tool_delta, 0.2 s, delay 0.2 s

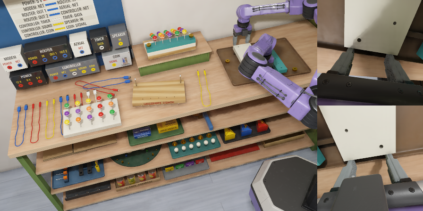R 395 1118 1527, 0 100 1, -99 0 -15, 66. L 442 1118 1222, 0 100 -1, 99 0 15, 66. Base. Camera 1159, -7 73 68, 100 9 0

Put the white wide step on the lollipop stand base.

R509500481500500500500 L507499482500501500501
